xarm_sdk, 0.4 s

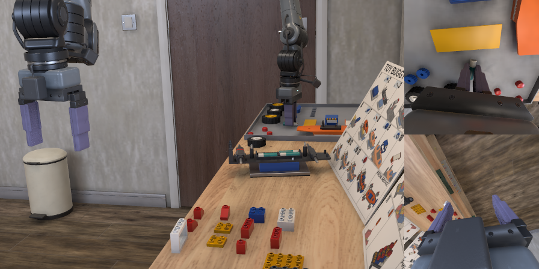R 359 -524 984, 0 0 -100, -94 -34 0, 94. L 84 465 782, 0 0 -100, 30 -95 0, 13. Base. Camera 1164 -918 1207, -72 65 -25, 68 73 -5
right.set_servo_cartesian([358.7, -523.7, 983.9, -180.0, 0.1, -70.0])
right.set_gripper_position(850)
left.set_servo_cartesian([83.6, 465.2, 782.5, -179.7, 0.1, 17.5])
left.set_gripper_position(117)
base.move(0.0, 0.0, 0.0)

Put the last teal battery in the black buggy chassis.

right.set_servo_cartesian([358.5, -523.8, 983.8, -180.0, 0.1, -70.0])
left.set_servo_cartesian([114.6, 413.7, 820.8, -181.2, 0.0, 19.6])
left.set_gripper_position(53)
base.move(0.0, -0.1, 0.0)
